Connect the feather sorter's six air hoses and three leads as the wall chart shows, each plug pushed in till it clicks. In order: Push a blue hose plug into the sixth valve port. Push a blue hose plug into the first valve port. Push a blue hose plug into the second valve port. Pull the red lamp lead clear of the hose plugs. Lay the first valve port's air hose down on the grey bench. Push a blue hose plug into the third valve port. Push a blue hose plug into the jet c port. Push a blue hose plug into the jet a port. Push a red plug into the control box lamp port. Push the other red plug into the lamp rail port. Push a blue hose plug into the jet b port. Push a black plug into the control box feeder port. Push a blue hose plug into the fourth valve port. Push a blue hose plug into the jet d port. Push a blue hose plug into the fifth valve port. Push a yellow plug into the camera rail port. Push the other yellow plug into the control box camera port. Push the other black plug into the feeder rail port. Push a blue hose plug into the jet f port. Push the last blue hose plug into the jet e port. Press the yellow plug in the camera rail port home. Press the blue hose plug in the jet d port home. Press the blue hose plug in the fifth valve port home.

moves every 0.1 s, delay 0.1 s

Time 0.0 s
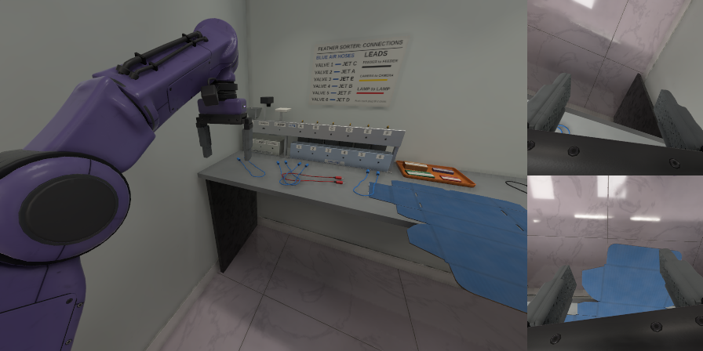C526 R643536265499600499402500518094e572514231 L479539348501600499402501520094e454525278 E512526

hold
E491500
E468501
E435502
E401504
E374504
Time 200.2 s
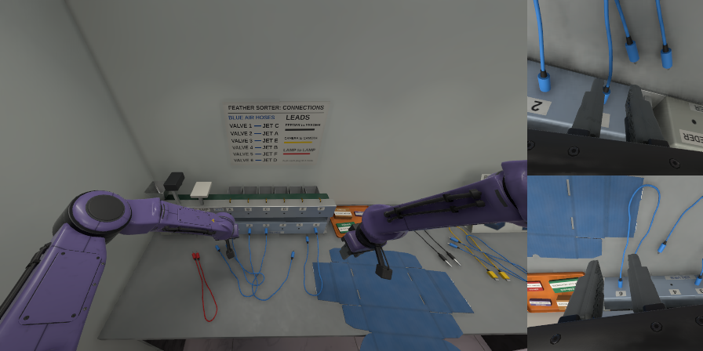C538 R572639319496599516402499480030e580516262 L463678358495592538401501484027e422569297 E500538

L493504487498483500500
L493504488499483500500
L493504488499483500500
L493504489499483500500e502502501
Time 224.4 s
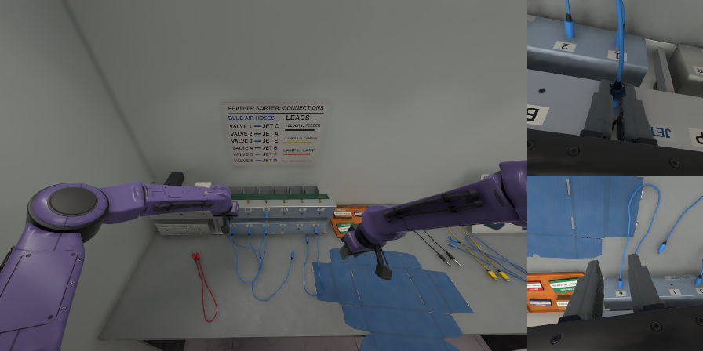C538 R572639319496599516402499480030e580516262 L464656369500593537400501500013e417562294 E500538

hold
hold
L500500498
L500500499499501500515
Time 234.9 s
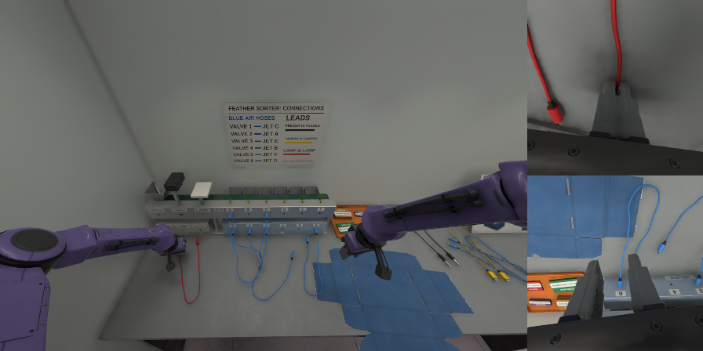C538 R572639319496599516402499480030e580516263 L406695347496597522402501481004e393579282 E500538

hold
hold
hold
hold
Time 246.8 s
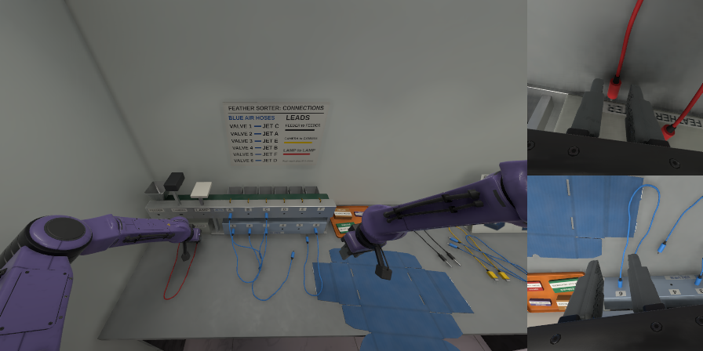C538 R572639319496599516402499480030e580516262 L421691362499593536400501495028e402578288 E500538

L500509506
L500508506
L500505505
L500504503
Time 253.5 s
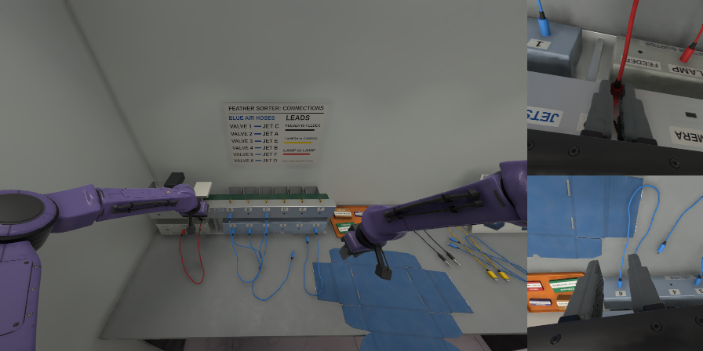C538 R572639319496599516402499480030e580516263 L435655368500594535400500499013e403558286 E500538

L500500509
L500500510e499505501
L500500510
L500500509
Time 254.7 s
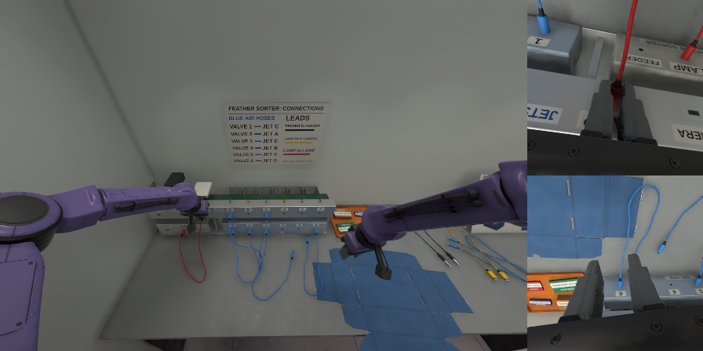C538 R572639319496599516402500480030e580516263 L435655369500594535400500499013e403560286 E500538

L500499498
hold
hold
hold
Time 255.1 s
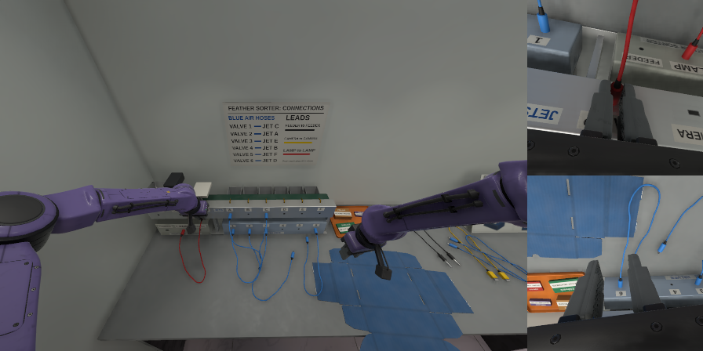C538 R572639319496599516402499480030e580516262 L435655368500593536400501499013e402559285 E500538

L500500497
L500500496
L500500495
hold
hold
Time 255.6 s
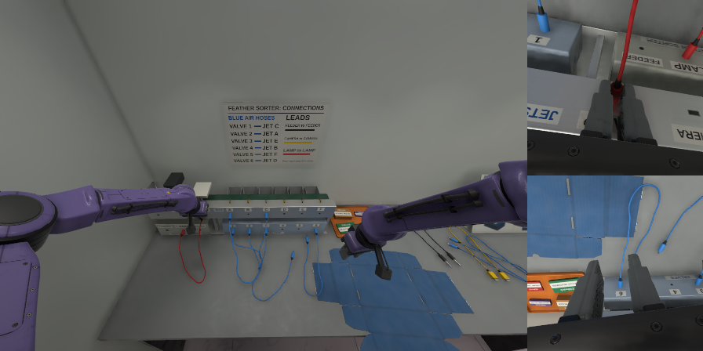C538 R572640319496599516402499480030e580516262 L434655368500593537400500499013e402559284 E500538

hold
L500500497
L500500498499500500516
hold
L500499499
hold
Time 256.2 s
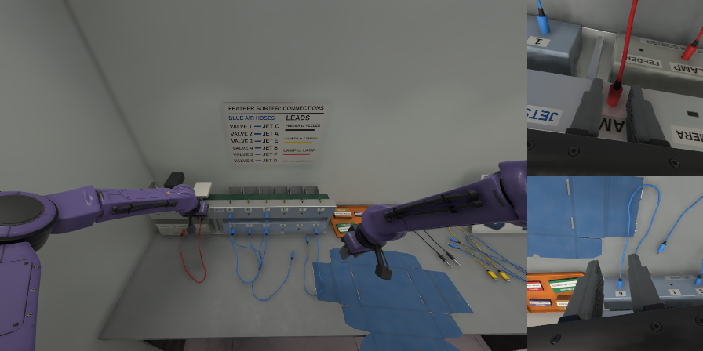C538 R572639319496599516402499480030e580516263 L435655368500593536400501499029e402559285 E500538

L500499500
L500493497
L500485492
L500477485
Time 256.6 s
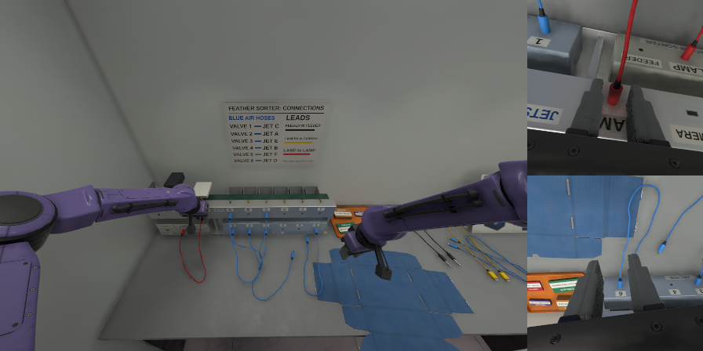C538 R572639319496599516402499480030e580516262 L435655368500593536400501499029e402559285 E500538

L499473478
L500475468498502500500e481483476
L501479458496503500500
L502485451495504500500
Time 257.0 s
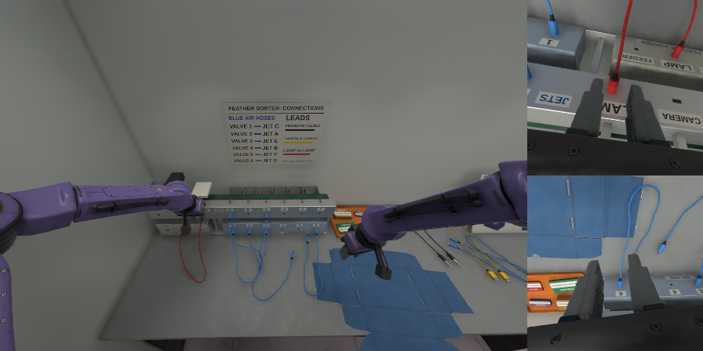C538 R572639319496599516402499480030e580516263 L434646361500593536400501500029e397552278 E500538

L502488448494504501500e479489471
L503491446493505501500
L503493447492506501504
L502495447491506501500
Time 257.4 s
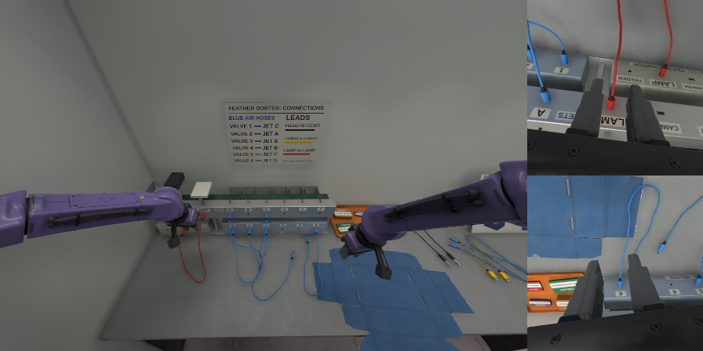C538 R572639319496599516402499480030e580516263 L436641343502595530400500505029e390548268 E500538

L501497448491506501497e483501474
L501499453492505501500
L501500460493505500500
L501500470494504500500
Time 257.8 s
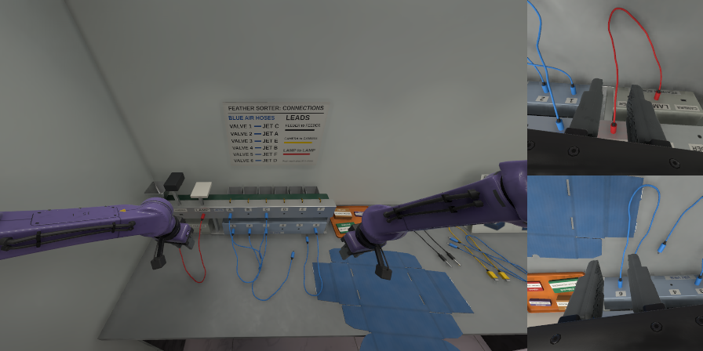C538 R572639319496599516402499480030e580516263 L436639324503598521401500512030e383547258 E500538

L501501478495503500500
L501501487
hold
hold
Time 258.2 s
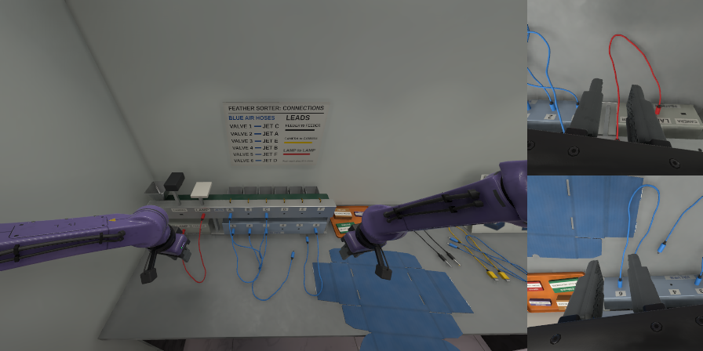C538 R572639319496599516402499480030e580516263 L437639315504599515401501516030e381548253 E500538

hold
hold
B497500495
B492500486
L500499499 B486500474
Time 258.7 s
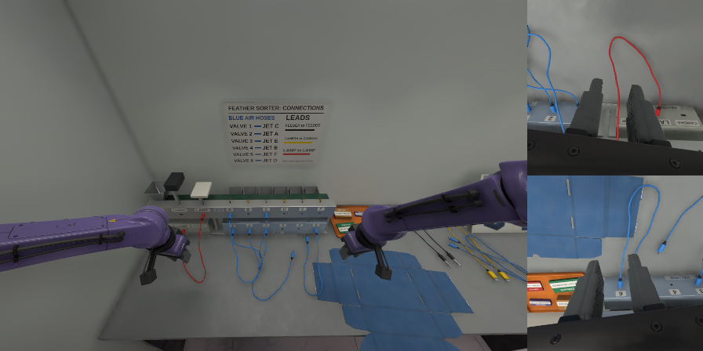C538 R572639319496599516402499480030e580516262 L437639315504599515401501516030e381548253 E500538

L501498498 B481501464
R502499497 B476501454
L502499499 B471501446
B466502439
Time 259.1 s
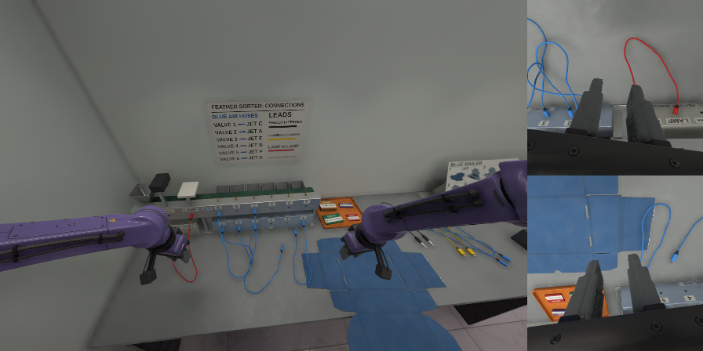C538 R572639319496599516402500480030e580516262 L437639315504599515401501516030e381548253 E500538

B462502430
R501499498 L500499499 B459503425
B457503421
B455503418
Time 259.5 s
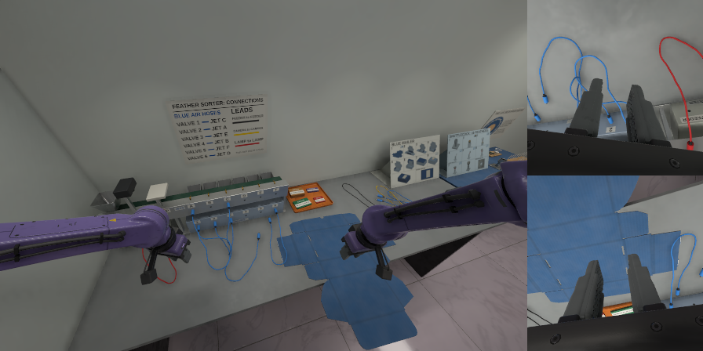C538 R572639319496599516402499480030e580516262 L437639315504599515401501516030e381547253 E500538

L500500500 B454504417
B454504416
B455504418
B456503422
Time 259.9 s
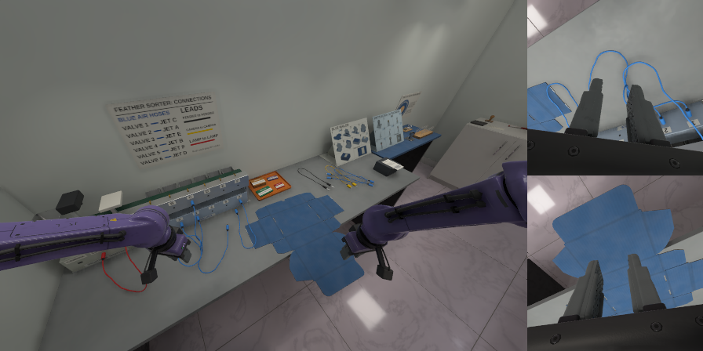C538 R572639319496599516402499480030e580516262 L437639315504599515401501516030e381547254 E500538

B458503424
B460503428
L499500500 B464503434
B468502443
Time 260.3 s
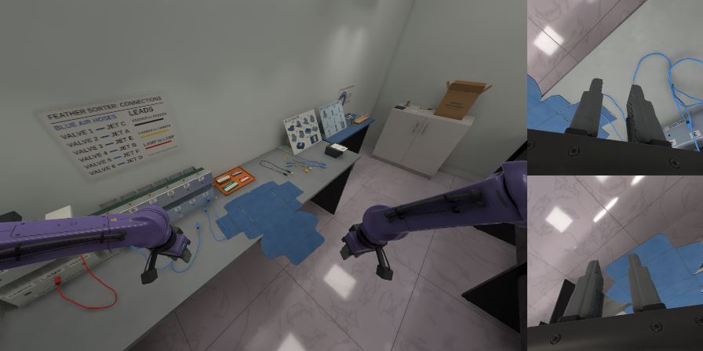C538 R572639319496599516402499480030e580516262 L437639315504599515401501516030e381547254 E500538

R499500501 B473502451
L498501501 B477502460
B483501469
R498501501 B489501481
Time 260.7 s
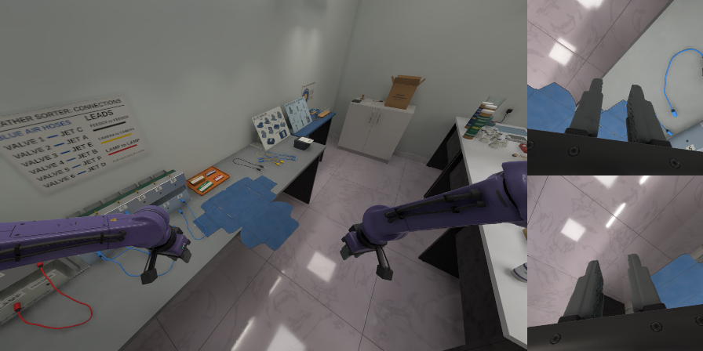C538 R572639319496599516402499480030e580516263 L437639315504599515401501516030e381547254 E500538

B495501490
R498501502 L498501501 B499501491
B504501483
L500500501 B509501469
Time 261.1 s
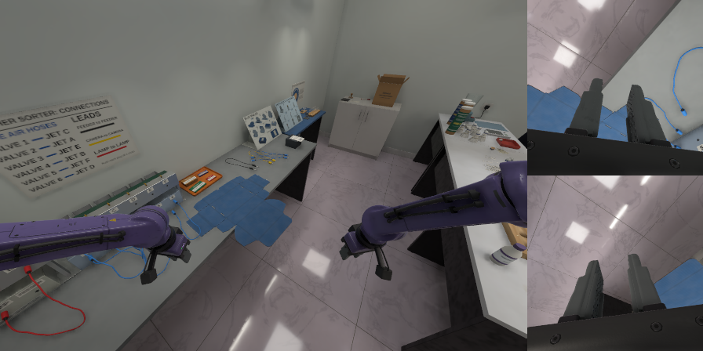C538 R572639319496599516402499480030e580516263 L437639315504599515401501516030e381548254 E500538

B513500455
R503501501 B516500441
B519500431
L502500501 B521499425
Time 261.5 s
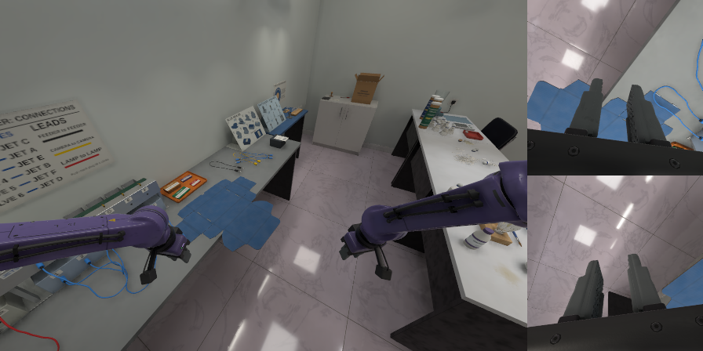C538 R572639319496599516402500480030e580516263 L437639315504599515401501516030e382548254 E500538

B522499419
R501500499 B523499416
B523499416
B522499419
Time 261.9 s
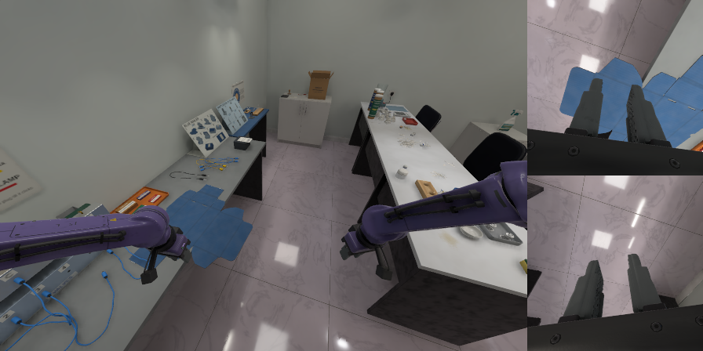C538 R572639319496599516402500480030e580516262 L437639315504599515401501516030e382547254 E500538

B520499425
B518499435
R499499499 B515499446
B511499460
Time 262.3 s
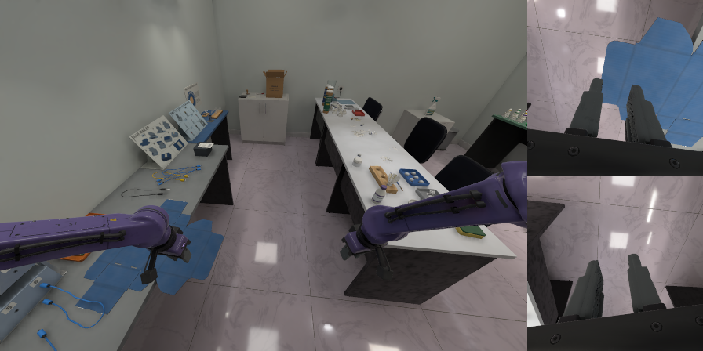C538 R572640318496599516402499480030e580516262 L437639315504599515401501516030e381547253 E500538

L499500498e498503499 B506500476
R499499500 L498500498
R498499499
L498499498
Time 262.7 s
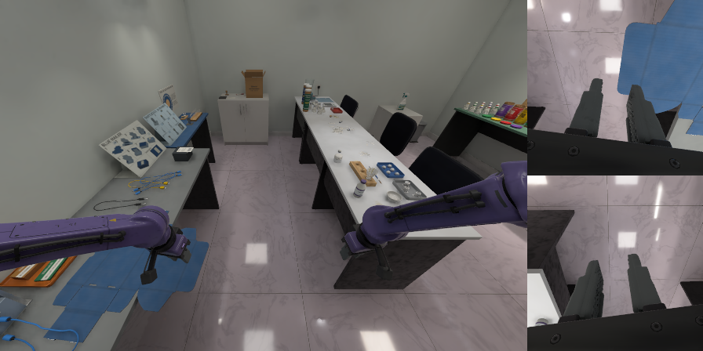C538 R572640318496599516402499480030e580516262 L437639315503599515401501516030e381548253 E500538

hold
hold
hold
hold
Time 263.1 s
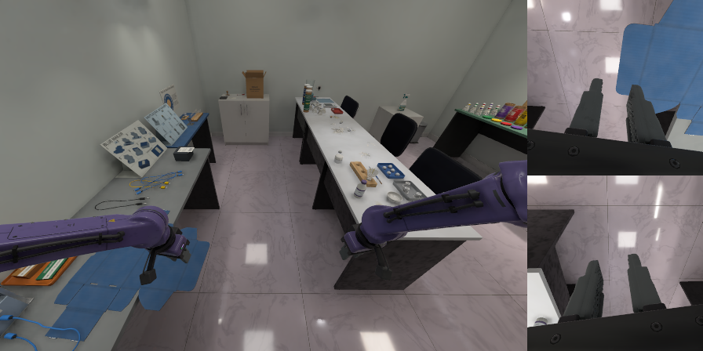C538 R572639319496599516402500480030e580516262 L437639315504599515401501516030e381548253 E500538

hold
hold
B502500500
B507500500
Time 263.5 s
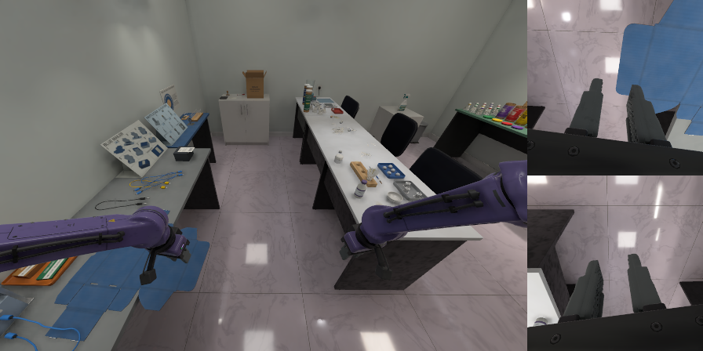C538 R572639319496599516402499480030e580516263 L437639315504599515401501516030e381548253 E500538

B513500499
B520500498
B527500497
B533500497
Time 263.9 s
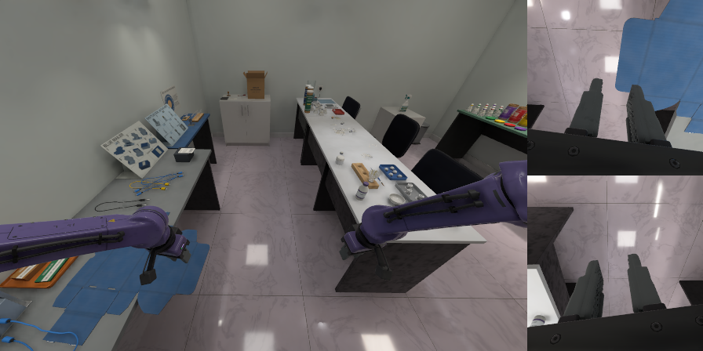C538 R572639319496599516402500480030e580516263 L437639315504599515401501516030e381548254 E500538

B539500496
B544500497
B550499497
B554499498
